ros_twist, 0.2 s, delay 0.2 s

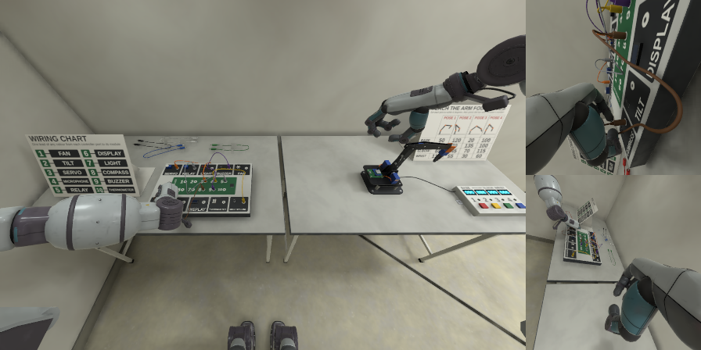R 563 -370 392, 1 0 -100, 57 82 0, 9, tips 24 37 133, 26 79 136, 9 54 93. L 541 464 71, 11 80 -58, -99 9 -7, 7, tips 24 -39 133, 26 -79 135, 9 -55 92. Base. Head 0 51. Camera 135 0 739, 63 0 -78, 0 -100 0

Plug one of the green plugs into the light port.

right_twist: {linear: {x: 0.000, y: 0.000, z: 0.000}, angular: {x: 0.00, y: 0.00, z: 0.00}}
right_gripper: {position: 0.009}
right_thumb: {thumb_x: 0.000, thumb_y: 0.000, thumb_z: 0.000}
right_index: {index_x: 0.000, index_y: 0.000, index_z: 0.000}
right_middle: {middle_x: 0.000, middle_y: 0.000, middle_z: 0.000}
left_twist: {linear: {x: -0.006, y: -0.064, z: 0.097}, angular: {x: 0.00, y: 0.00, z: 0.00}}
left_gripper: {position: 0.006}
left_thumb: {thumb_x: 0.000, thumb_y: 0.000, thumb_z: 0.000}
left_index: {index_x: 0.000, index_y: 0.000, index_z: 0.000}
left_middle: {middle_x: 0.000, middle_y: 0.000, middle_z: 0.000}
cmd_vel: {linear: {x: 0.000, y: 0.000}, angular: {z: 0.00}}
head: {pan: 0.00, tilt: 0.00}
